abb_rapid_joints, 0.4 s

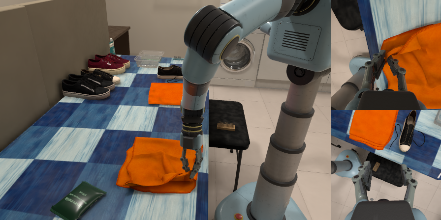R joints 47 5 74 29 -108 -61, 619 -190 1049, 18 39 -90, 94 -35 3, 75. L joints -64 77 114 43 -56 162, 57 516 792, -24 17 -95, 83 55 -11, 3. Torso joints 533. Camera -406 967 1391, 70 -52 -49, -59 -81 1
T_ROB_R: MoveAbsJ [47.0,4.9,74.4,28.8,-108.5,-61.2], vmax, fine, tool0;
T_ROB_R: g_MoveTo 74.7;
T_ROB_L: MoveAbsJ [-64.3,76.6,114.3,43.3,-55.6,162.1], vmax, fine, tool0;
T_ROB_L: g_MoveTo 3.4;
Set_torso [532.6];

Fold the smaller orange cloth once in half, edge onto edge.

T_ROB_R: MoveAbsJ [47.1,5.0,74.1,28.8,-108.4,-61.2], vmax, fine, tool0;
T_ROB_L: MoveAbsJ [-58.5,81.2,125.6,41.8,-72.2,158.5], vmax, fine, tool0;
T_ROB_L: g_MoveTo 5.4;
